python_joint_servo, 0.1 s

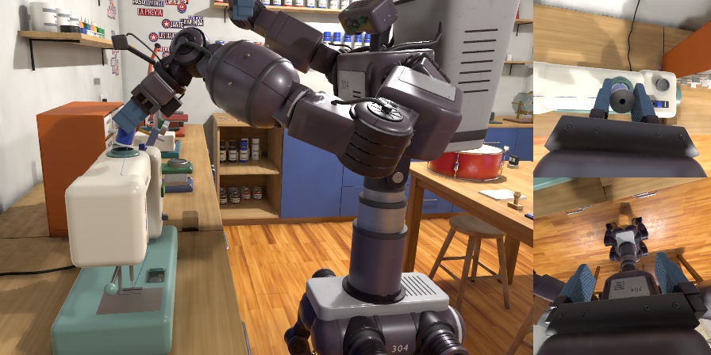R joints 116 47 -58 98 -59 110 -94, 459 -24 564, 0 0 -100, 0 -100 0, 94. L joints 54 64 -27 102 54 -74 35, 708 334 335, 71 -6 -70, -8 -100 1, 31. Torso joints 258. Camera 594 1146 445, -17 -95 -26, -98 17 3
right.servo_j([2.022, 0.815, -1.004, 1.715, -1.028, 1.913, -1.632])
right.gripper.move(0.094)
left.servo_j([0.935, 1.112, -0.473, 1.772, 0.951, -1.283, 0.618])
left.gripper.move(0.031)
torso.move(0.258)

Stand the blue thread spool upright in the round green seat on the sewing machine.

left.servo_j([0.946, 1.097, -0.483, 1.755, 0.942, -1.281, 0.615])
left.gripper.move(0.023)
